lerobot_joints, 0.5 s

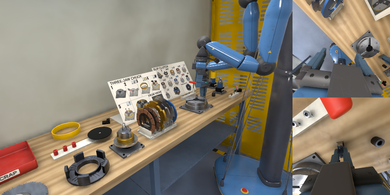R joints 8 -14 95 0 -81 47, 337 -251 39, 0 0 -100, -82 -58 0, 16. L joints -13 -3 123 0 -113 13, 411 141 247, 12 -3 -99, 0 -100 3, 94. Torso joints 844. Base. Camera 495 1217 533, 20 -92 -33, -98 -19 -7
{"right_j1.pos": 7.8, "right_j2.pos": -13.6, "right_j3.pos": 94.8, "right_j4.pos": -0.1, "right_j5.pos": -81.0, "right_j6.pos": 47.0, "right_grip.pos": 17, "left_j1.pos": -12.6, "left_j2.pos": -3.0, "left_j3.pos": 122.6, "left_j4.pos": 0.2, "left_j5.pos": -112.5, "left_j6.pos": 12.7, "left_grip.pos": 100, "t1.pos": 844.5, "forward.pos": 0.0, "left.pos": 0.0, "turn_left.pos": 0.0}

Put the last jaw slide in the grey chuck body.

{"right_j1.pos": 4.8, "right_j2.pos": -13.5, "right_j3.pos": 102.9, "right_j4.pos": -0.1, "right_j5.pos": -89.1, "right_j6.pos": 44.5, "right_grip.pos": 0, "left_j1.pos": -12.5, "left_j2.pos": -3.0, "left_j3.pos": 122.6, "left_j4.pos": 0.2, "left_j5.pos": -112.5, "left_j6.pos": 12.6, "left_grip.pos": 100, "t1.pos": 844.6, "forward.pos": 0.0, "left.pos": 0.0, "turn_left.pos": 0.0}
